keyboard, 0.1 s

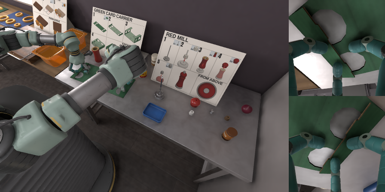R -122 675 569, 11 99 -5, 90 -12 -41, 39, tips 0 -30 133, 24 12 132, -23 10 131. L -429 675 711, -11 99 5, 90 12 -42, 39, tips 0 30 133, 23 -11 131, -23 -12 131. Base. Camera 682, 0 81 59, 100 0 0

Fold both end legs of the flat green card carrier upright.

R> x1 thumb 0 1 -1 L> x1 thumb 0 -1 -1 index 1 -1 1
